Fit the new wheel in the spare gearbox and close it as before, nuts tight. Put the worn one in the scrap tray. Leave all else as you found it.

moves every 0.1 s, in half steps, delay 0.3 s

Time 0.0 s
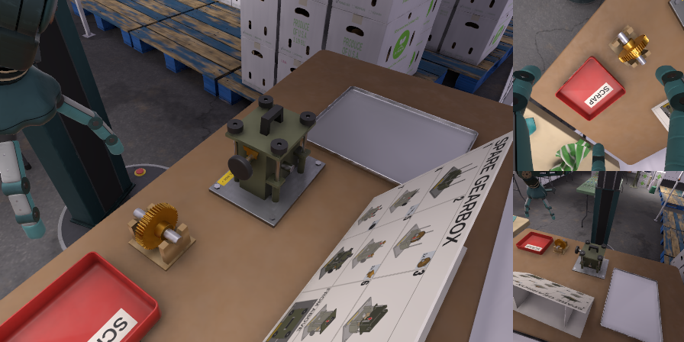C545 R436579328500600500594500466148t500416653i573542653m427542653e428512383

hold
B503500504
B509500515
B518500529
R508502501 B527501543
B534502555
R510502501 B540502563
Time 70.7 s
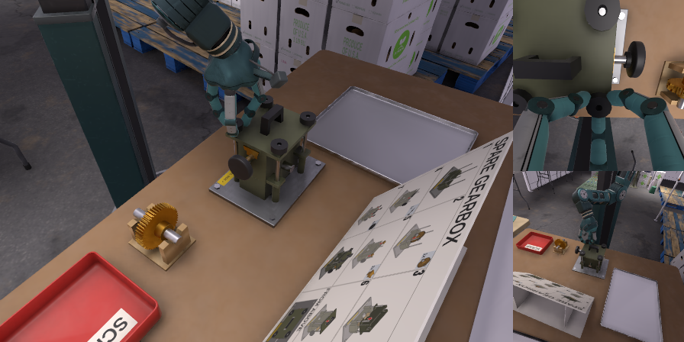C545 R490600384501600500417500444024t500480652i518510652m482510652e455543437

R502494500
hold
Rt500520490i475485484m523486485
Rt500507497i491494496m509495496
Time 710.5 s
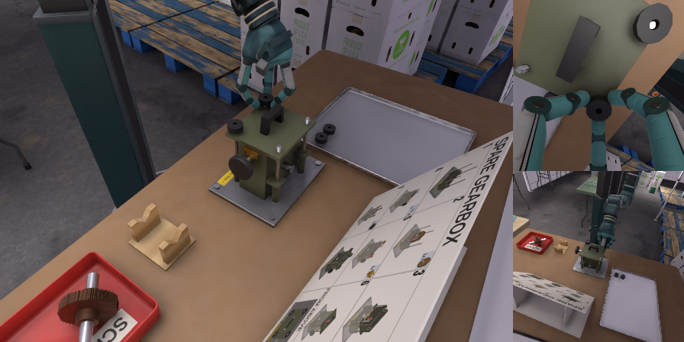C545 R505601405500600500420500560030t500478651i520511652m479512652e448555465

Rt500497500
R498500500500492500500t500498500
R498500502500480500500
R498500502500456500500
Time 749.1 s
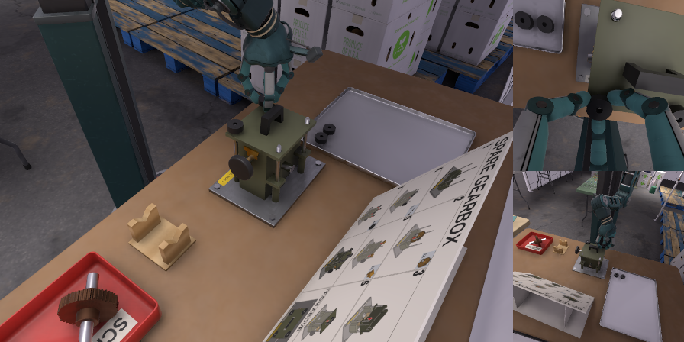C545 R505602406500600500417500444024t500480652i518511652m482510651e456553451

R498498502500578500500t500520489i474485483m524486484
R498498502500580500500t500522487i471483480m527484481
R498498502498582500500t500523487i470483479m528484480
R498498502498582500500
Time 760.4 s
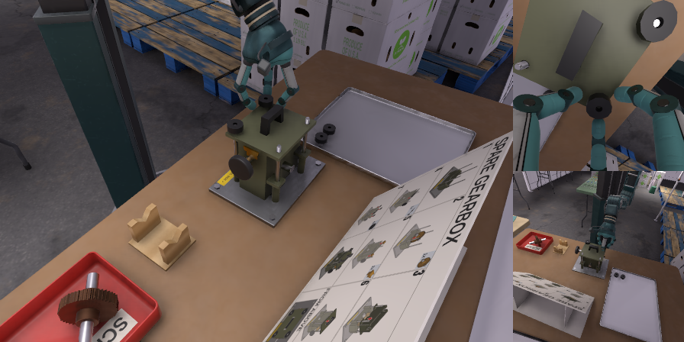C545 R505601406500600500415500553046t500469652i527516653m473515652e448555465

R502500498502404500500
R502498498502402500500
R500498498500408500500
R500500498500444500500
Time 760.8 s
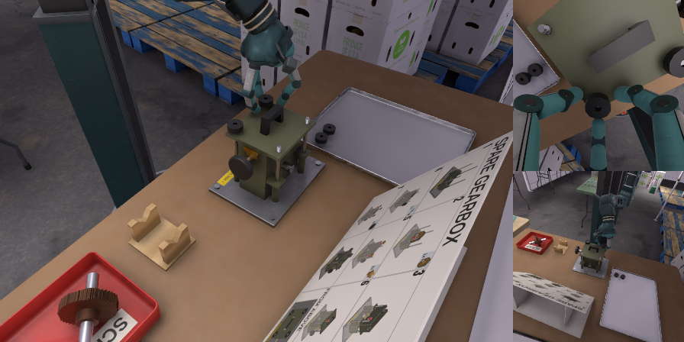C545 R505602406500600500400500493046t500469652i527516653m473515652e452554458

hold
hold
R500498502500500500500
Rt500502500i497499500m502499500
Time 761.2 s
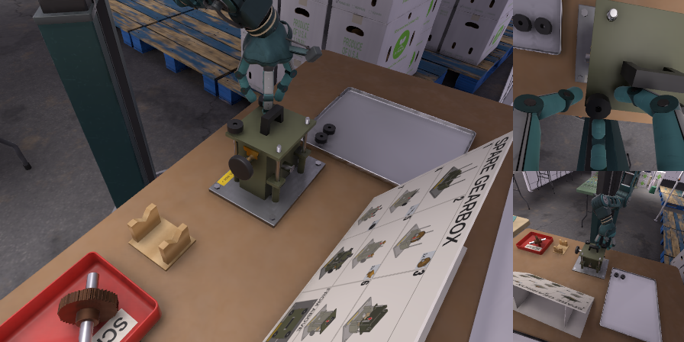C545 R505601405500600500418500443046t500469652i527516653m473515652e456553451

Rt500507500i493496500m507496500
Rt500511500i489494500m510494500
Rt500508500i493496500m507496500
Rt500506498i491495496m508495497
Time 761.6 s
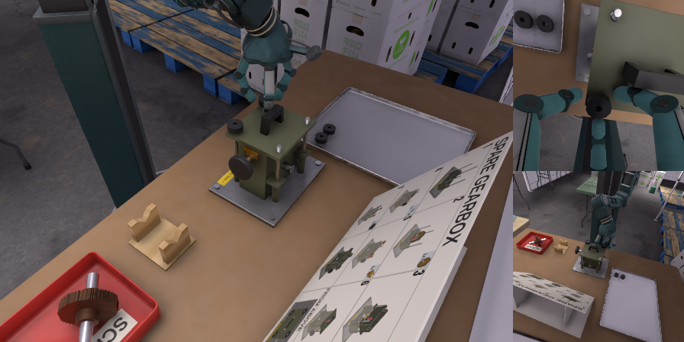C545 R505601406500600500418500443044t500470652i526515653m474515652e456553451

R500500500t500513493i480489488m518489489
Rt500522488i470483479m529483480
Rt500523487i469482478m529483479
R500498502500506500500t500520489i473484482m526485483
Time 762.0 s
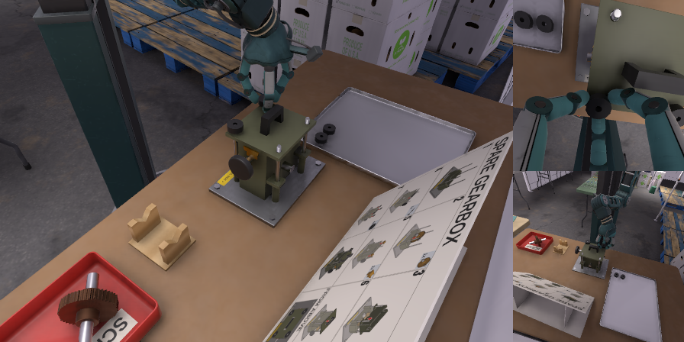C545 R505601406500600500418500443027t500478652i519511652m481511652e456553451

R502498502500534500500t500521488i472484481m527485482
R502498502500564500500t500519491i475485484m524486485
R502498502500578500500t500521489i472484481m527484482
R502498502500582500500t500522488i471483480m528484481
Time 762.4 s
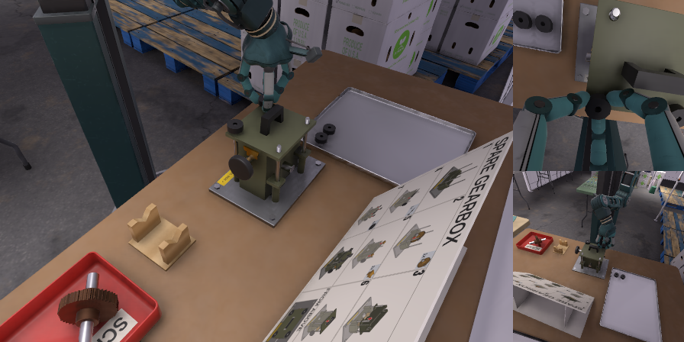C545 R505602405500600500415500448024t500480651i518510651m483510651e455553453

R502498502498582500500
R502498502498582498500
R502498502498582498500
R502498500498576500500
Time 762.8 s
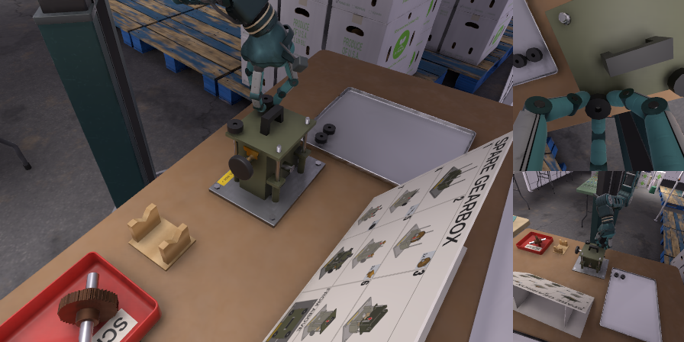C545 R505602406499600501400499504024t500480651i518510651m483510651e450555461

R502498500498548500500
hold
R502498500500502498500
hold
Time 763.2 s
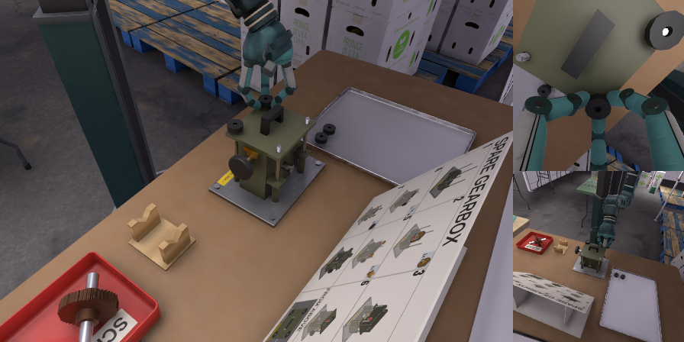C545 R505602406500600500418500557024t500480651i518510651m483510651e448555465

hold
Rt500517491i478486486m521487486
Rt500506497i492495496m508495496
Rt500499500i501500500m499500500
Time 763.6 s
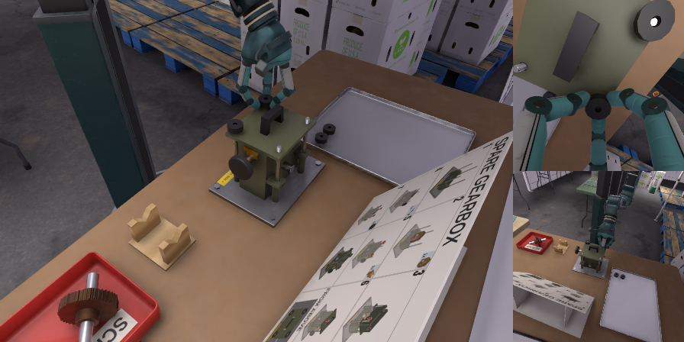C545 R505602406501600500420500559024t500479651i518510651m483510651e447555465

Rt500499500
R502498500t500498500i501501500m499501500
Rt500498500i501501500m499501500
Rt500494500i505503500m495503500
Rt500494501i507504500m492504501
Rt500494501m494504501
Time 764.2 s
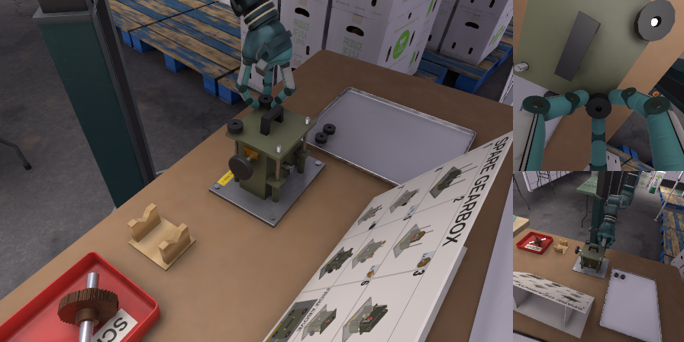C545 R505601406501600500419501559030t500477651i521512652m480511652e447555465

Ri503502500
R500500500500498502500
R500500500500488502500
R500500502500470500500
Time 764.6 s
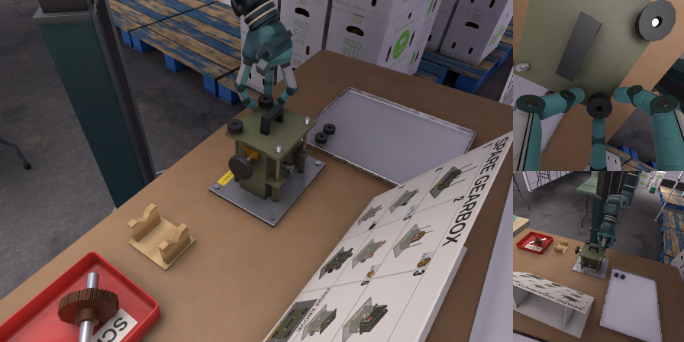C545 R505601406501600500419501559044t500470652i527516652m474515652e448555465

R498502502500442500500
R498502500500416500500
R498500498500404500500
R500500498500402500500
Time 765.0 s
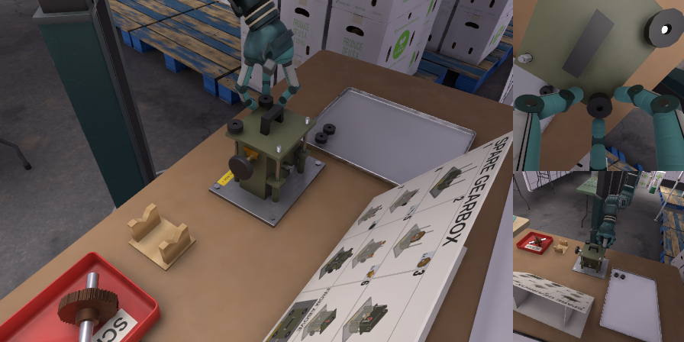C545 R505601406500600500407500538045t500469652i527516652m474515652e448555464

R502500498502402500500
R502500498502410500500
R500498498500444500500
hold
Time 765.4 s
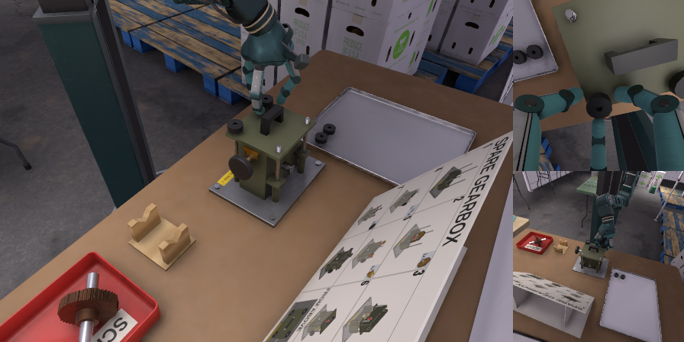C545 R505602406500600500406500465045t500469652i527516652m474515652e453554455

hold
hold
R500500500t500505500i496498500m505497500
Rt500510500i491495500m510494500
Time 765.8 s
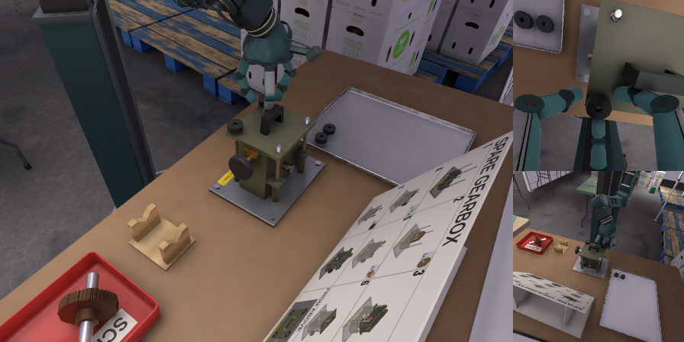C545 R505601406500600500418500443045t500469652i527516652m474515652e456553451

Rt500511500i490494500m510494500
Rt500502499i497498499m504498498
Rt500509496i488493494m513493493
Rt500517491i480488487m522487486
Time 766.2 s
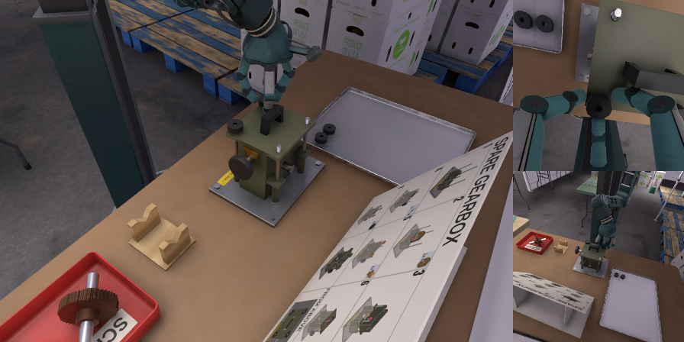C545 R505601406500600500418500443029t500477652i521512652m481511653e456553451

R500500500500518500500t500518492i479488488
R500500498500552500500
R500498498500574500500t500515493
R500498498500580500500t500517492i478487488m522487487
R500498500500580500500t500519490i476486485m525486484
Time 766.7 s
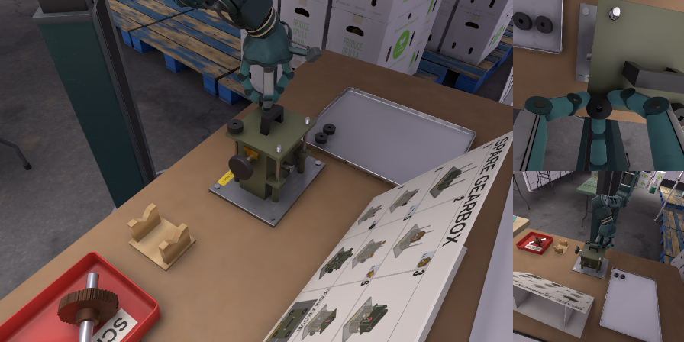C545 R505602406500600500412500453024t500480651i518511651m483510651e454554454

R500498500498580500500t500522488i473484482m528484481
R498500500498580500500t500520489i474485483m526485483
R498498500498582500500t500521489i473484482m527484482
R498498500500562498500t500522488i471483480m528484480
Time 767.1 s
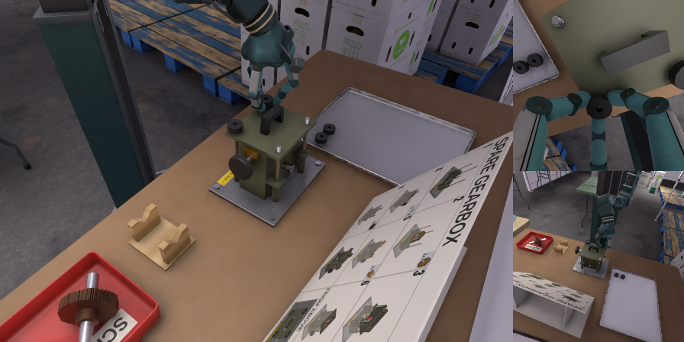C545 R505602406500600501401500512024t500480651i518511651m483510651e450555462

R498498500500528498500
Rt500520490i474485483m526485483
Rt500516492i478487487m521488487
Rt500519491i475486485m524486485
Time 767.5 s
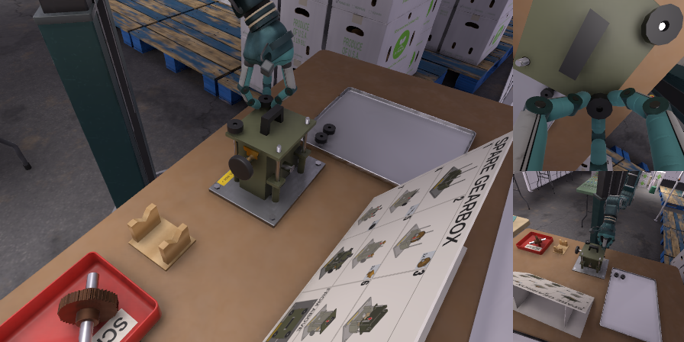C545 R505602406501600500419501559024t500480651i518511651m483510651e447555465

Rt500510496i487492494m513493494
Rt500501500i499500500m501500500
Rt500499500i501500500m499500500
R500500500t500499499i501501499m499501499
Rt500499499i501501499m499501499
Rt500498499i502501499m499501499
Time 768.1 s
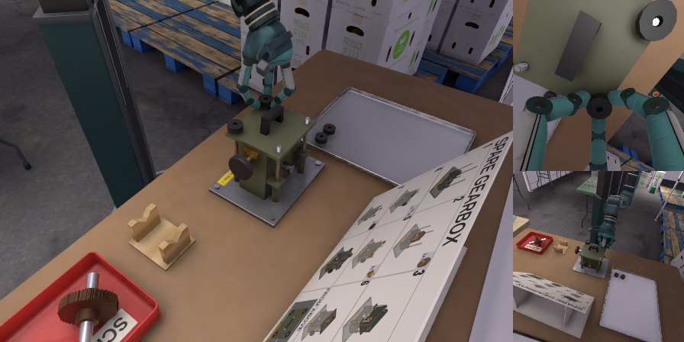C545 R505601406501600500419501559026t500479652i519511652m482510652e447555465

Rt500492501i506504501m493504501
Rm493504501
hold
hold
R500500502500494500500t500499500
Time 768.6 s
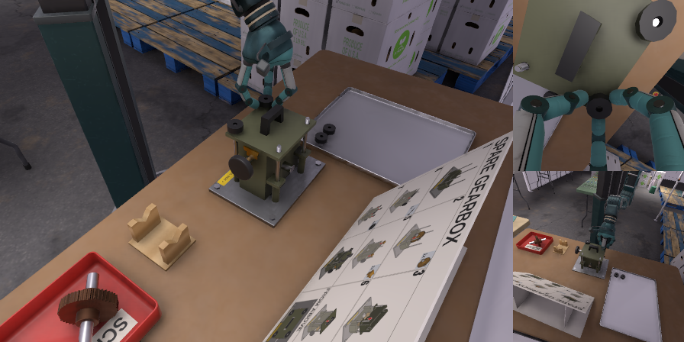C545 R505602406500600500419500559037t500473651i524514651m478513652e448555465

R498500500500480500500
R498500500500456500500
R498500498500428502500
R500500498500410502500
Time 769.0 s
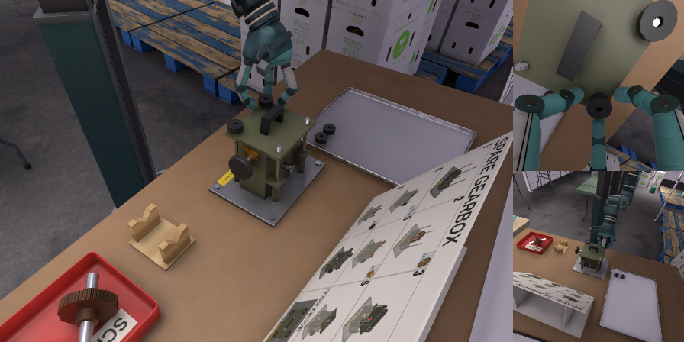C545 R505602406500600500417500556044t500470652i527515652m474515652e448555465

R502500498500404500500
R500500500502402500500
R500500500502402500500
R500500498500426500500
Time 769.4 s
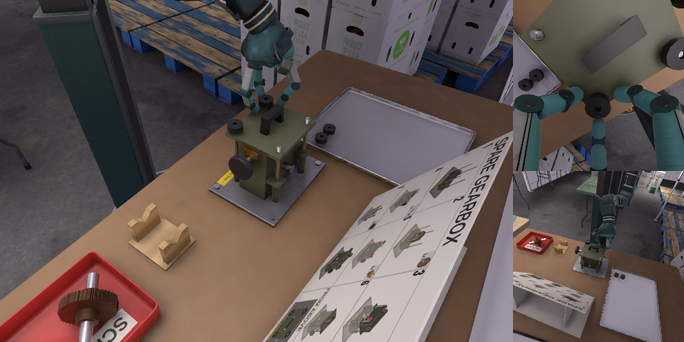C545 R505602406499600500400499502045t500469652i527515652m473515652e451554459

R500500500500464500500
hold
R500498500
hold
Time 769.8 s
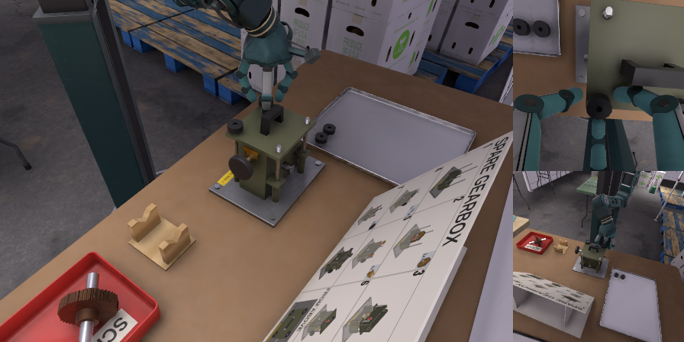C545 R505602406500600499417500444045t500469652i527515652m473515652e455553452

Rt500504500i496498500m504498500
Rt500510500i491495500m509495500
Rt500511500i490494500m510494500
Rt500502500i497498499m504498499
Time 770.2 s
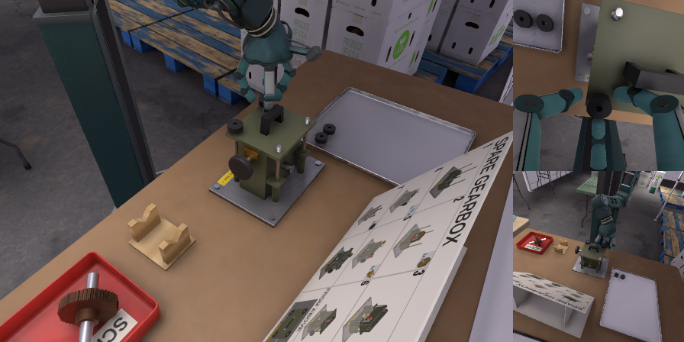C545 R505601406500600500418500443045t500469652i527515652m474515652e456553451

Rt500509496i487492494m513493494
Rt500518491i476486486m522487486
Rt500517492i478487487
Rt500515493m520488488
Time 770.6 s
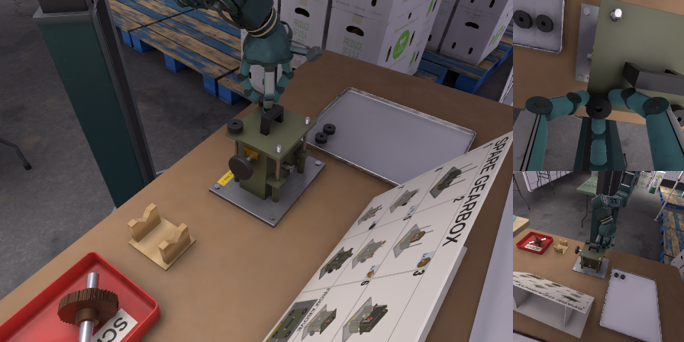C545 R505602406500600500418500443028t500478652i520511652m482511652e456553451

R500498502500518500500
R500498502500552500500
R500498502500574500500t500516492i478487487m521488487
R500498502500580498500t500519490i475486484m524486484
R500498502500582498500t500521488i472484481m527484481
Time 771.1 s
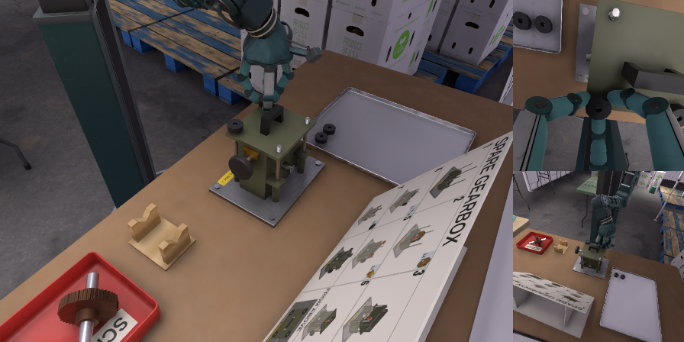C545 R505602406500600500412500453025t500479651i518511651m482510651e454554454

R500498502500582500500t500522488i471483480m528484480
R500498502498580500500
R498498502498580500500
R500498502498564498500
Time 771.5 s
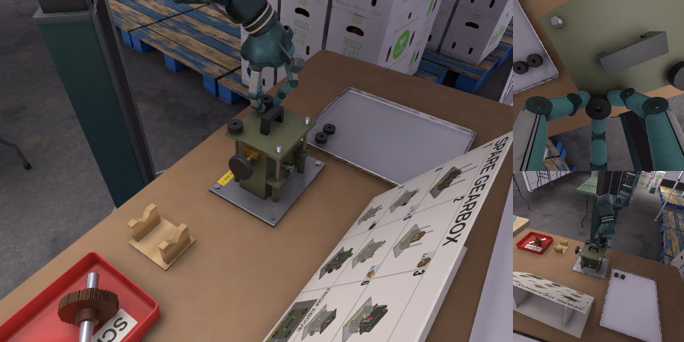C545 R505602406500600501401500512024t500480651i518511651m483510651e450555462

R500498502498530498500
R500498502500508500500
hold
hold
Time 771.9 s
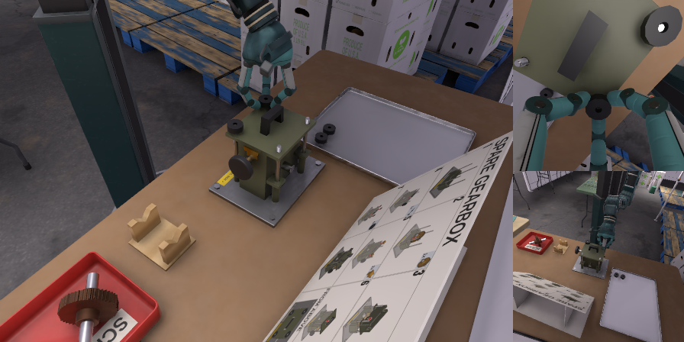C545 R505602406501600500419501559024t500480651i518510651m483510651e447555465

Rt500511495i484491492m515491492
Rt500499500i499500500m501500500
Ri501500500m499500500
Rt500499500i501501500m499501500
Rt500499499i501501499m499501499
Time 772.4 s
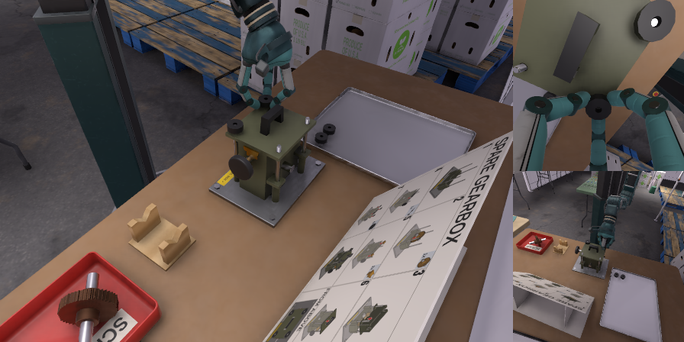C545 R505602406500600500420500560025t500479651i518511651m483510651e447555465

Rt500498500i501501500m498501500
Rt500493500i506503500m494504500
Rt500493501i506504500m493504501
Ri505503500
Rm497502501
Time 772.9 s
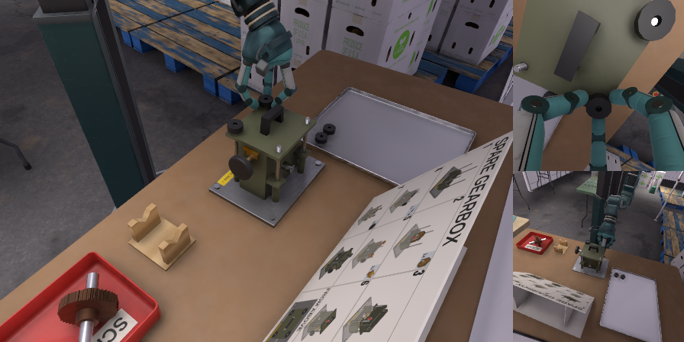C545 R505602406500600500420500560033t500475651i522513652m479512651e447555465

R500500500500492500500t500499501
R500500500500480500500i500500501
R500500500500456500500
R500500498500428500500
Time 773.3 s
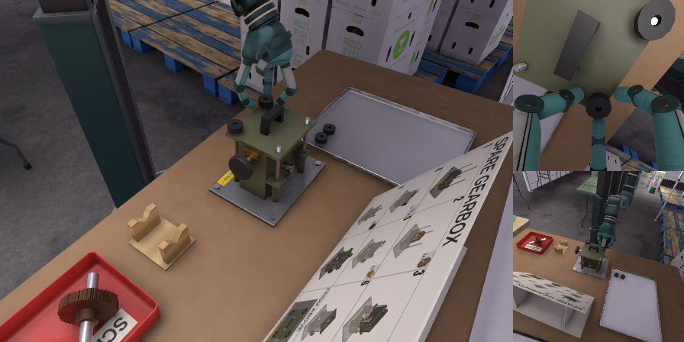C545 R505602406500600500418500558045t500470652i527516652m474515652e447555465

R500500498500410500500
R502500500500404500500
R502502500500402500500
R500502498500402502500
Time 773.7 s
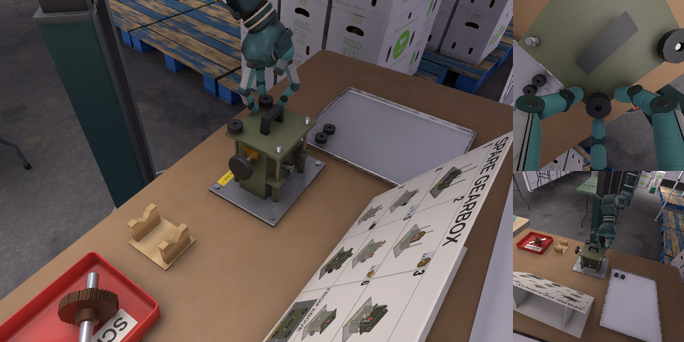C545 R505602406500600500401500512045t500469653i527515653m473515652e450555461

R500500498502424502500
R502500500502464500500i501501500
R500500500
hold
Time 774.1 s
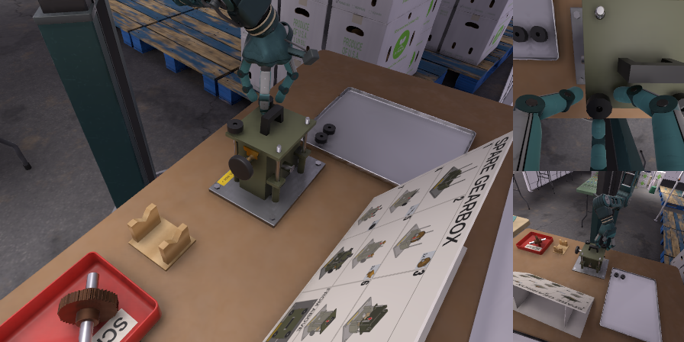C545 R505602406500600499416500446045t500469653i527515653m473515652e455553452

hold
Rt500506500i495497500m505497500
Rt500512500i490494500m509495500
Ri489494500m510494500
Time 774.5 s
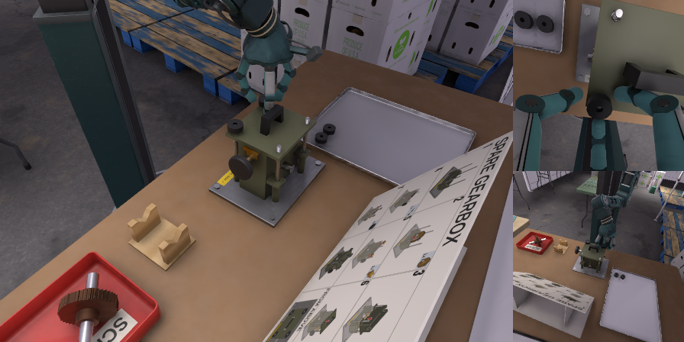C545 R505602406500600500418500443045t500469653i527516653m473515652e456553451

Rt500504498i495497498m505497498
Rt500511494i486492492m515491492
Rt500520489i476486484m526485484
R500500500500518500500t500518492i478487487m522487487
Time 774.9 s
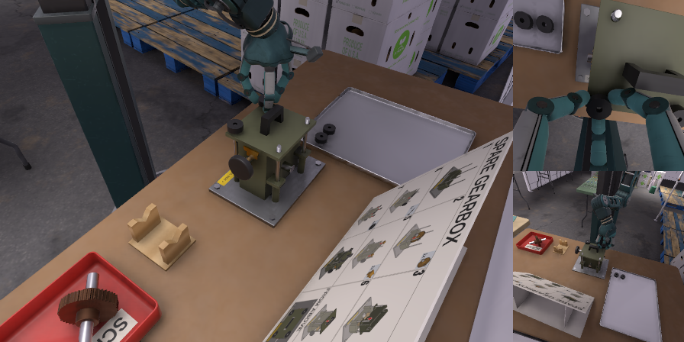C545 R505601406500600500417500443028t500479653i519511653m480512653e456553451

R500498500500550500500
R500498498500574500500
R500498498500582500500
R498498498498580500500t500517491i477487486m522487486
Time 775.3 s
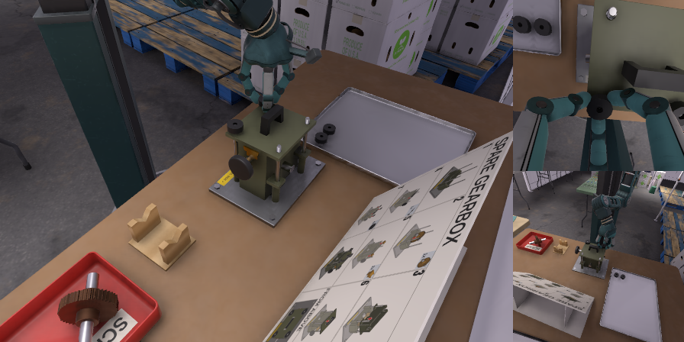C545 R505602406500600500409500459024t500481651i519511651m482510651e454554454

R498498498498580500500t500520490i474485484m525485484
R498498498500580500500t500517491i477487486m522487486
R498498500500580500500t500519490i474485484m525485484
R498498500498562498500t500522488i472483481m528484481
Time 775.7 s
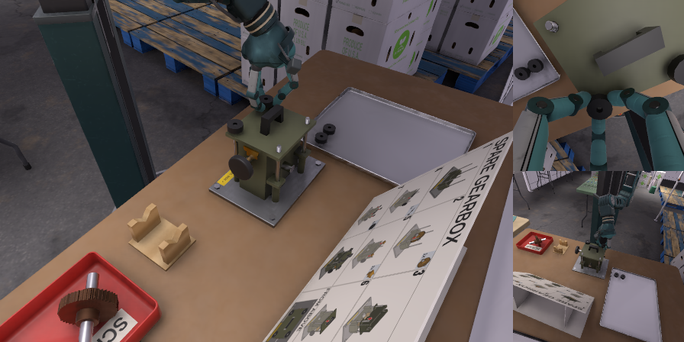C545 R505602406500600500402500520024t500481651i518511651m482510651e450555462

R498496500498530498500t500523487i470483479m529483479
Rt500521489i473484482m527485482
Rt500517492i477487487m522487487
Rt500519490i474485484m525486484
